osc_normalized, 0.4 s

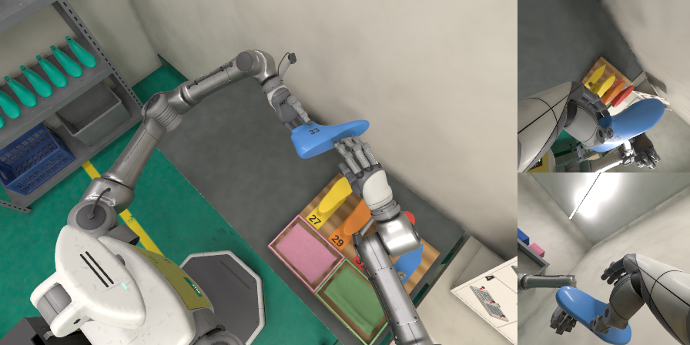R 617 -157 349, 36 90 -25, 6 25 97, 78, tips 11 4 134, 25 98 136, 6 99 136, -11 99 131. L 665 -26 310, -33 -91 25, 0 26 97, 22, tips 16 -33 134, 24 -70 135, 7 -72 135, -11 -69 131. Base. Camera 274 -237 978, 26 31 -91, 65 -76 -7

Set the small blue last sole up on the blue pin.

[-0.001, -0.003, 0.000, 0.000, 0.000, 0.000, -0.52, 0.000, 0.000, 0.000, 0.000, 0.000, 0.000, 0.000, 0.000, 0.000, 0.000, 0.000, 0.000, -0.014, -0.044, 0.015, -0.007, 0.000, 0.000, 0.86, 0.000, 0.000, 0.000, 0.000, 0.000, 0.000, 0.000, 0.000, 0.000, -0.001, 0.007, 0.000, 0.000, 0.000, 0.000]
